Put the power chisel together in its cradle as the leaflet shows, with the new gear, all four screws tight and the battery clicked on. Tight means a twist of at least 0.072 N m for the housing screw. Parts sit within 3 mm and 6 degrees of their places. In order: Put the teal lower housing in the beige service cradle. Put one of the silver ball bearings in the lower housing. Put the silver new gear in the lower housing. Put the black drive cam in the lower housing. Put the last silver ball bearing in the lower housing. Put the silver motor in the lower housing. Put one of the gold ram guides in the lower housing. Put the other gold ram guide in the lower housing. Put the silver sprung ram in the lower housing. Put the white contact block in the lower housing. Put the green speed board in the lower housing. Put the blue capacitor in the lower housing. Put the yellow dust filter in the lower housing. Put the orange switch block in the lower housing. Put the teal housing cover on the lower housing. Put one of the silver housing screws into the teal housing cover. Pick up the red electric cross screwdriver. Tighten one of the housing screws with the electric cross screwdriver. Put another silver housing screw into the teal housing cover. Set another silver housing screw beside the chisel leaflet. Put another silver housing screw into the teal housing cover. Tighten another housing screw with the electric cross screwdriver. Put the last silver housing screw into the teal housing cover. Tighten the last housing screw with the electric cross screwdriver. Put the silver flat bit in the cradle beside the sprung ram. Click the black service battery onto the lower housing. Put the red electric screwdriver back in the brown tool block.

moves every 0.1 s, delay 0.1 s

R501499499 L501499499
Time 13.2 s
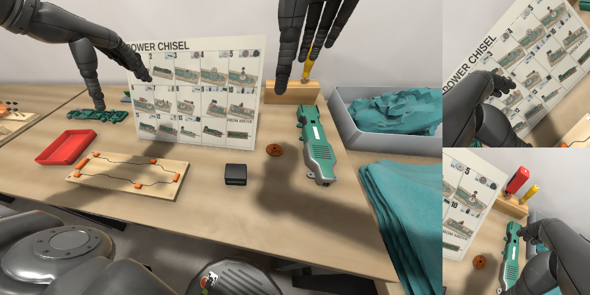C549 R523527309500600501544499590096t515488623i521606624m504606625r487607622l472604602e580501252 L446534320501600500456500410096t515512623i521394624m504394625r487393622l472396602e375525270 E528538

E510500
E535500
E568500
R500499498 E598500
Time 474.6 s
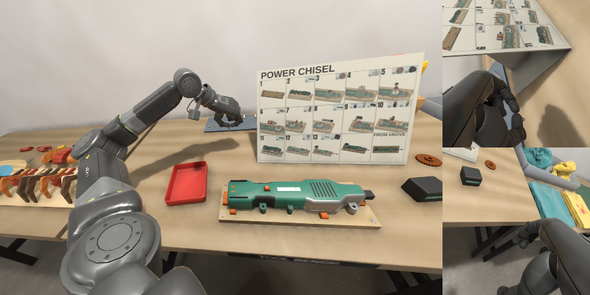C539 R599562230500600500572500569068t515505624i524588625m506588625r490540566l479539559e608546147 L499575372501594534400500503000t517463606i519446608m507456568r490459560l478460554e410556328 E549531

L526499503500505500500 B497493524
L526499503500505499500 B497493524
L526499503501505499500 B497493524
L526498502501505500500 B497492525
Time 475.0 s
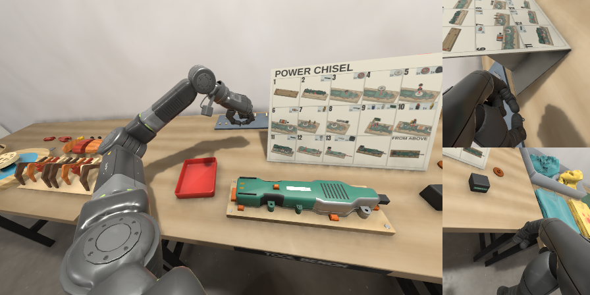C539 R599562230500600500572500569068t515505624i524588625m506588625r490540566l479539559e608546146 L509575374504594533400501510000t517463606i519446608m507456568r490459560l478460554e420560335 E549531

L527498500500505500500 B497492525
L527499500500505500500 B497492526
L528499500500505500500 B497492526
L527499500501505500500 B497492526
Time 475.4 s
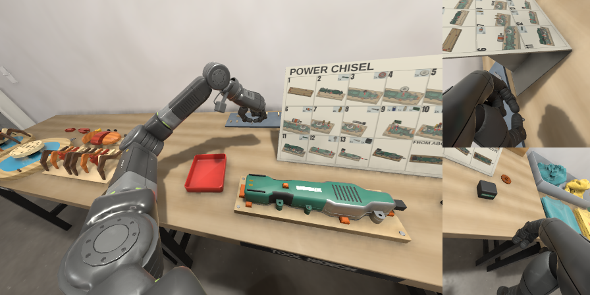C539 R599562230500600500572500569068t515505624i524588625m506588625r490540566l479539559e608546147 L521575374506594533401500517000t517463606i519446608m507456568r490459560l478460554e432563339 E549531

L527498499501506500500 B496493526
L527498498500506500500 B497493525
L527499498500505499500 B497492525
L528499497500505499500 B497492526
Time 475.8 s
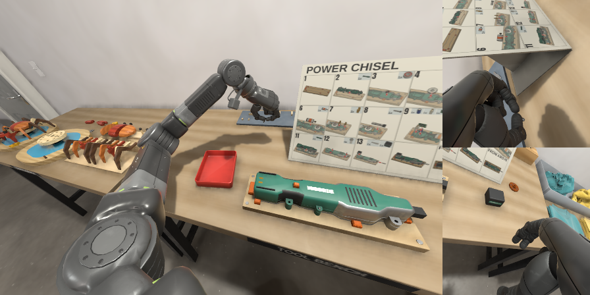C539 R599562230500600500572499569068t515505624i524588625m506588625r490540566l479539559e608546146 L533575375509594532403500525000t517463606i519446608m507456568r490459560l478460554e443564342 E549531

L527499496501505500500e525497503 B496492526
L526498496501505500500 B497493525
L526498496500506500500 B497493525
L526500496500506500500 B497493525
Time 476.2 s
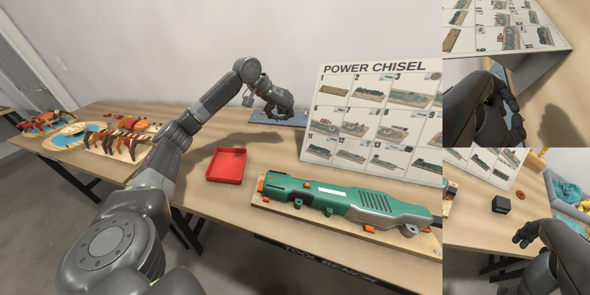C539 R599562230500600500572499569068t515505624i524588625m506588625r490540566l479539559e607546146 L546575374511594532406500533000t517463606i519446608m507456568r490459560l478460554e455563344 E549531

L526499495500505500500 B497492525
L525498494500505499500 B497492525
L525498494500505499500 B497492525
L525499494501505499500 B497493524
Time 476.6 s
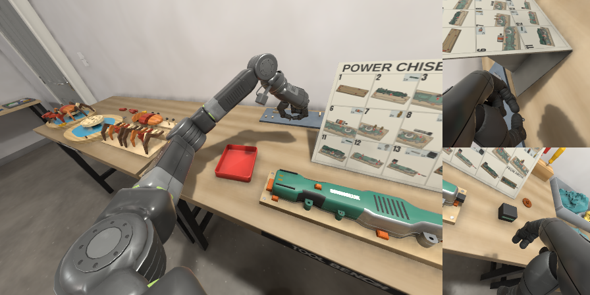C539 R599562230500600500572500569068t515505624i524588625m506588625r490540566l479539559e608546146 L555575372514594530408500540000t517463606i519446608m507456568r490459560l478460554e464563343 E549531

L524499494501505500500 B497493524
L523499493500505500500 B497493523
L522498493500505500500 B497493523
L522498492500504500500 B497494522
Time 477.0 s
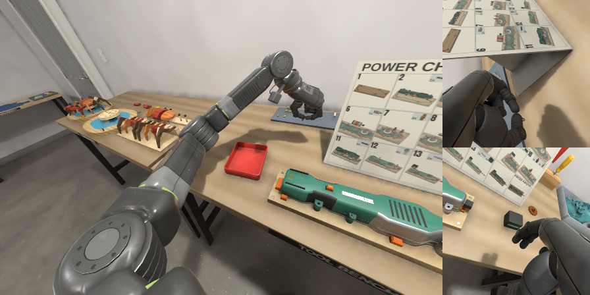C539 R599562230500600500572500569068t515505624i524588625m506588625r490540566l479539559e608546146 L566575370516594529411500546000t517463606i519446608m507456568r490459560l478460554e475561342 E549531

L522499492500504500500 B497494522
L521499492500504499500 B497494521
L520499493501504499500 B498494521
L519498492501504500500 B498494520
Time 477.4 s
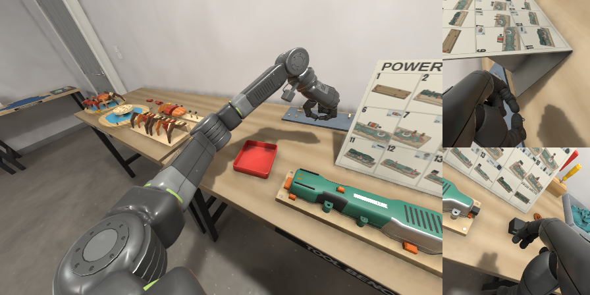C539 R599562230500600500572500569068t515505624i524588625m506588625r490540566l479539559e608546146 L575575367518594528414500551000t517463606i519446608m507456568r490459560l478460554e484560340 E549531

L518499492500504500500 B498494519
L518499492500504500500 B497494518
L517498492500504499500 B497494518
L515498492500504499500 B498495518
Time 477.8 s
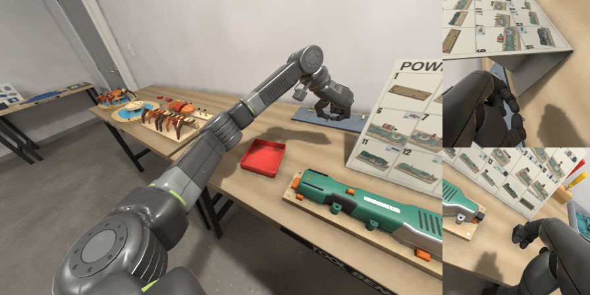C539 R599562230500600500572500569068t515505624i524588625m506588625r490540566l479539559e607546146 L583575364519594528417500556000t517463606i519446608m507456568r490459560l478460554e492558336 E549531

L514499492500504500500 B498495517
L514500494500503500500 B498496516
L513499493500503500500 B498496514
L512497493501503499500 B499496514
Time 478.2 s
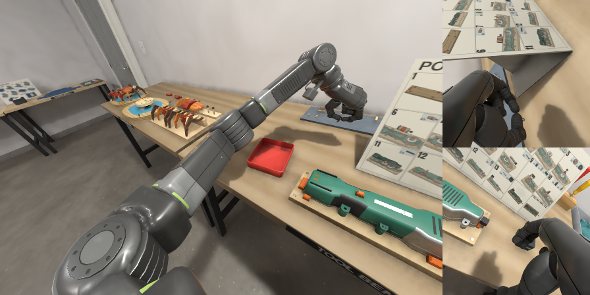C539 R599562230500600500572500569068t515505624i524588625m506588625r490540566l479539559e607546146 L590576361520594526420500561000t517463606i519446608m507456568r490459560l478460554e499556333 E549531

L511498493501503500500 B498496513
L511499494500502500500 B498496512
L509499494500502500500 B499496511
L508498494500502499500 B499497511
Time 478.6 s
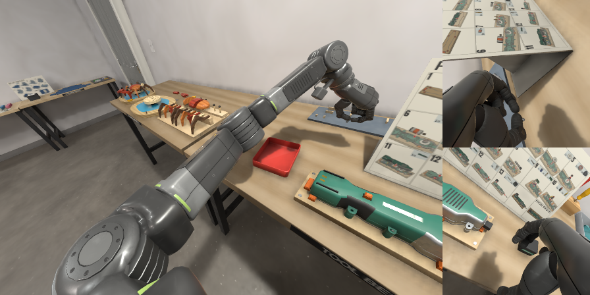C539 R599562230500600500572500569068t515505624i524588625m506588625r490540566l479539559e607546146 L595575358521594526423500564000t517463606i519446608m507456568r490459560l478460554e504553329 E549531

L508500495500502500500 B499497510
L506499496500502500500 B499498509
L505498496 B499498507
L504499496500501500500 B499498506
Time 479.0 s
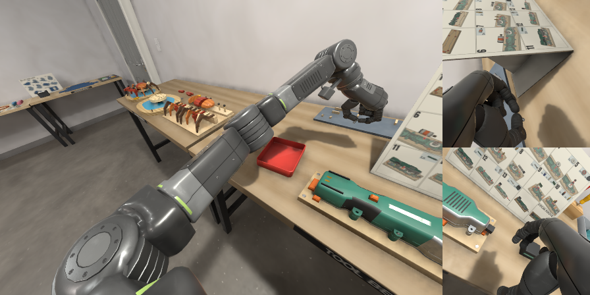C539 R598562230500600500572500569068t515505624i524588625m506588625r490540566l479539559e607546146 L599575356522594525425500566000t517463606i519446608m507456568r490459560l478460554e509551326 E549531

L504499497500501500500 B499498506
L503498497 B499499505
L502499498500501500500 B499499504
L500499498
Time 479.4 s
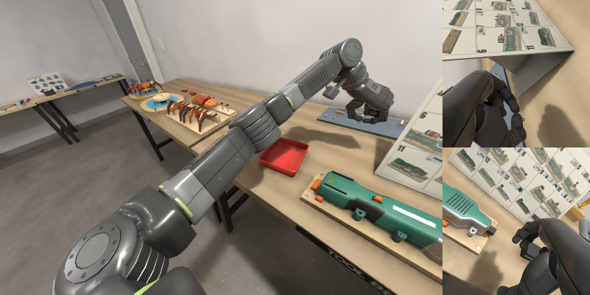C539 R598562230500600501572500569068t515505624i524588625m506588625r490540566l479539559e607546146 L601575355522594525426500567000t517463606i519446608m507456568r490459560l478460554e511549324 E549531

L500499498 B500499502
hold
Lt500499500i500502499r500500501
hold
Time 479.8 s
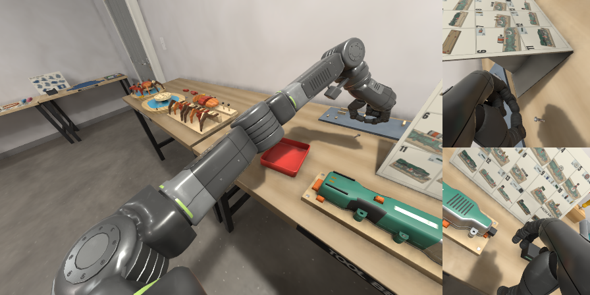C539 R598562230500600500572500569068t515505624i524588625m506588625r490540566l479539559e607546146 L601575355522594525426500567000t518461605i519447608m507456568r490459560l478460554e512549323 E549531

Lt500499500r501500500l501500500
Lt500498500i500502499m500500499r500500499
Li500503499m500500498r500499498l501500499
Lt500497499
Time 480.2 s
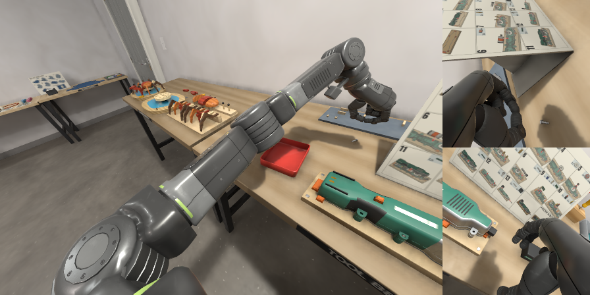C539 R598562230500600500572500569068t515505624i524588625m506588625r490540566l479539559e607546146 L601575355522594525426500567000t518460605i519449608m507455565r490458558l479459553e512549323 E549531

Lm500499498r500499498l500499498
Lt500497499
Li501503498
hold
E494501
Lm500500499 E473505
E441511
E407518
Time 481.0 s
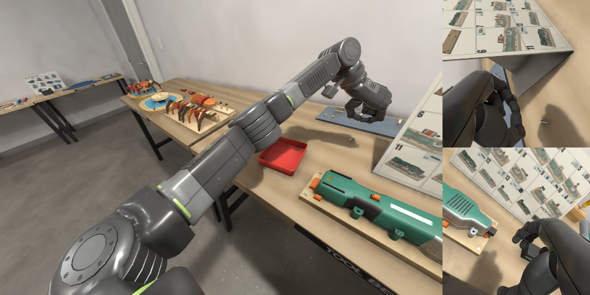C541 R598561239500600501565500576068t515505624i524588625m506588625r490540566l479539559e614545156 L589575364520594527420500560000t518460606i520449607m507455564r490458558l478459552e503548324 E543532

E380523
E366526
E370525
E389521
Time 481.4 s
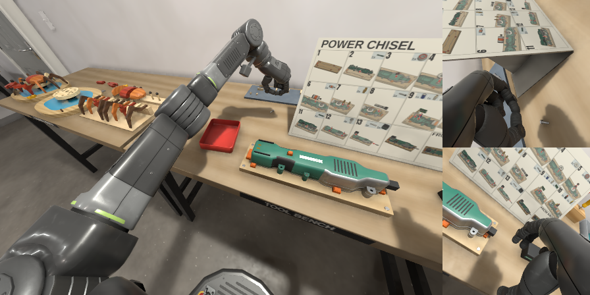C549 R578558287500600500519500598068t515505624i524588625m506588625r490540566l479539559e634542223 L508571391504594533401500512000t518460606i520449607m507455564r490458558l478459552e453545314 E513538

E420515
hold
hold
hold
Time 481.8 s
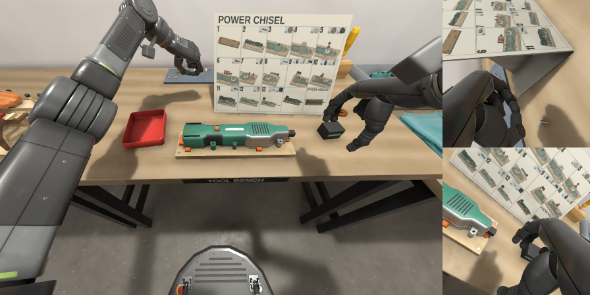C553 R560557306500600500493500600068t515505624i524588625m506588625r490540566l479539559e630541258 L466570388495594533401500486000t518460606i520449607m507455564r490458558l478459552e432544299 E498541

hold
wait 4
L498499498 B500500499
L497499498 B500501498
L496499498500499500500 B500502497
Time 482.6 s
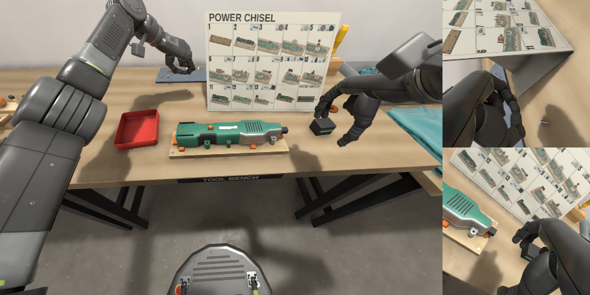C553 R559557307500600500491500600068t515505624i524588625m506588625r490540566l479539559e629541260 L463570388495594533401500485000t518460606i520449607m507455564r490458558l478459552e431544298 E497541

L496499498 B499503496
L495499498500499500500 B499503494
L495499497500499500500 B499504493
L494499497500498500500 B499504492
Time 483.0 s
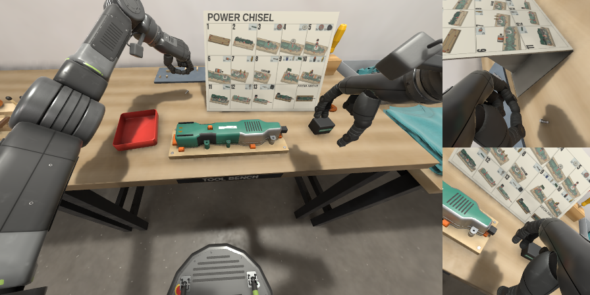C553 R559557307500600500491500600068t515505624i524588625m506588625r490540566l479539559e629541260 L462570388494594533401500483000t518460606i520449607m507455564r490458558l478459552e430544298 E497541

L492500497500498500500 B499505491
L491499497500498500500 B499505490
L491498497500498500500 B499506489
L490498497500497499500 B499507489
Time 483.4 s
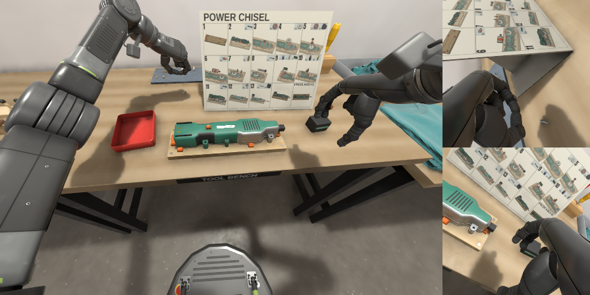C553 R559557307500600500491500600068t515505624i524588625m506588625r490540566l479539559e629541260 L458570387493594532402499480000t518460606i520449607m507455564r490458558l478459552e426546297 E497541

L489499496501497499500 B499507487
L488500496500497500500 B498507486
L488499496500497500500 B498508485
L488498496500497500500 B498509485
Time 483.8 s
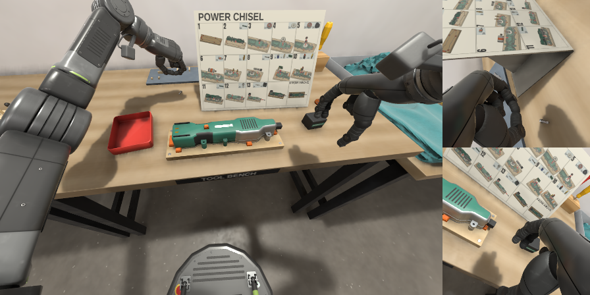C553 R559557307500600500491500600068t515505624i524588625m506588625r490540566l479539559e629541260 L454570386492594532403500476000t518460606i520449607m507455564r490458558l478459552e421548296 E497541

L486499496500497500500 B498509483
L486499495500496500500 B498510482
L485498494500496500500 B498510482
L485499494500496500500 B498510481
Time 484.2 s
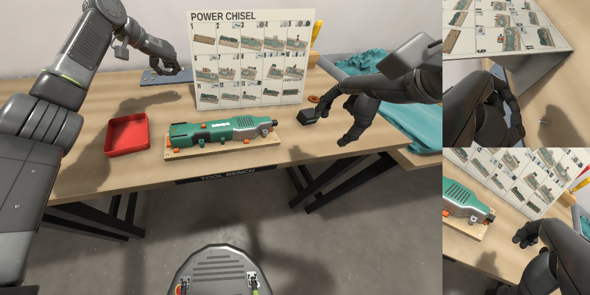C553 R559557307500600500491500600068t515505624i524588625m506588625r490540566l479539559e629541259 L449570384490594532404500471000t518460606i520449607m507455564r490458558l478459552e416550295 E497541

L485499494500496500500 B498511480
L485499494500496500500 B498512480
L483499494500496500500 B498512479
L482499493500495500500 B498512478
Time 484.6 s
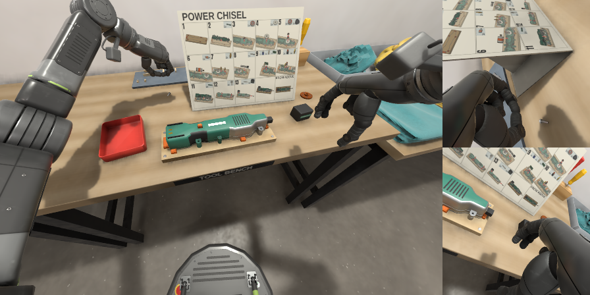C553 R559557307500600500491500600068t515505624i524588625m506588625r490540566l479539559e629541259 L443570382488594531406500466000t518460606i520449607m507455564r490458558l478459552e410552293 E497541

L484499493500495500500 B497512477
L483499492500495500500 B497512477
L483499491500495500500 B497513477
L482499491500495500500e484501491 B498513477
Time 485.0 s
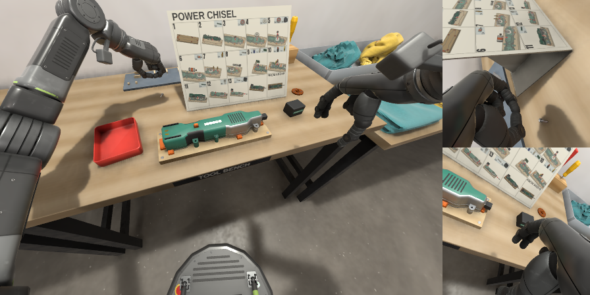C553 R559557307500600500491500600068t515505624i524588625m506588625r490540566l479539559e629541259 L436570379486594530409500459000t518460606i520449607m507455564r490458558l478459552e404554289 E497541

L482500492500495500500 B498514475
L482499491500495499500 B498514475
L483499490500495499500 B497514475
L482498489500495500500 B497513475
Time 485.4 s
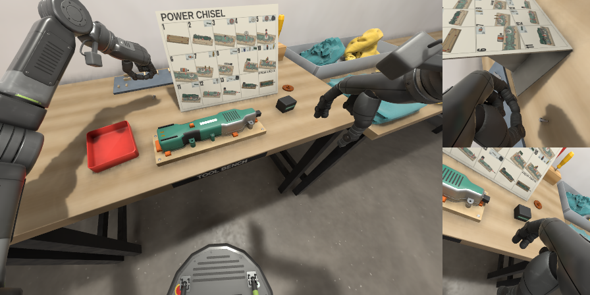C553 R559557307500600500491500600068t515505624i524588625m506588625r490540566l479539559e629541259 L429570376484594529412500453000t518460606i520449607m507455564r490458558l478459552e397555285 E497541

L483498489500495500500 B497514475
L483499489500495500500 B497514475
L482500489500495500500 B497514474
L482499489500495500500 B498514474
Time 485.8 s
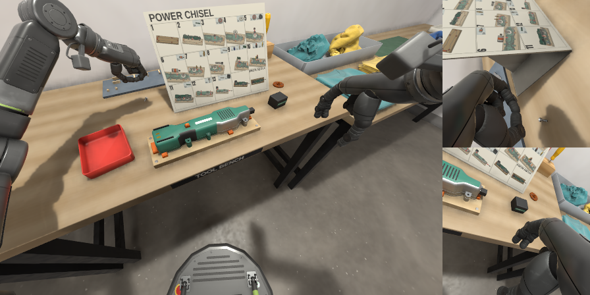C553 R559557307500600500491500600068t515505624i524588625m506588625r490540566l479539559e629541259 L422570372482594528416500446000t518460606i520449607m507455564r490458558l478459552e392557281 E497541

L484499488500494500500 B498514474
L484499488500494500500 B497514475
L484499488500495500500 B497514475
L484498487500495500500 B497514475
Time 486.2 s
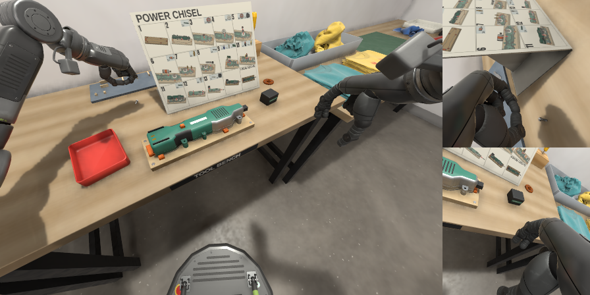C553 R559557307500600500491500600068t515505624i524588625m506588625r490540566l479539559e629541259 L415570367480594527420500439000t518460606i520449607m507455564r490458558l478459552e386558276 E497541

L485499487500495500500 B497514475
L486499487500495500500 B497513476
L486499487500495500500 B498513476
L486499487499495500500 B498513476
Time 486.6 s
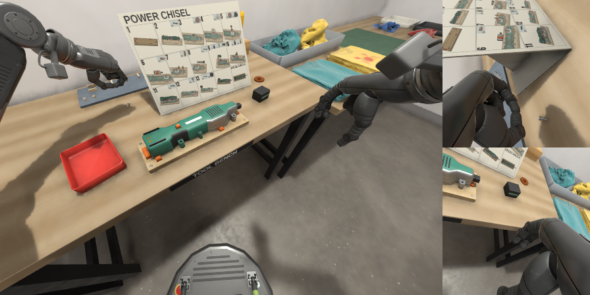C553 R559557307500600500491500600068t515505624i524588625m506588625r490540566l479539559e630541259 L409570362478594526425500434000t518460606i520449607m507455564r490458558l478459552e382559270 E497541

L487499487499495500500 B498513476
L487499487500495500500 B497513477
L487499487500496500500 B497512478
L488498487500496500500 B497512478
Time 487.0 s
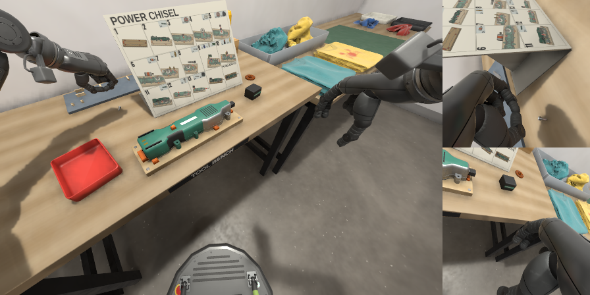C553 R559557307500600500491500600068t515505624i524588625m506588625r490540566l479539559e630541259 L403570357476594523430500429000t518460606i520449607m507455564r490458558l478459552e378559265 E497541

L490498487500496500500e491497487 B498512479
L490499488500496500500 B498511480
L489499488500496500500 B498511480
L491499488500496500500 B498511480
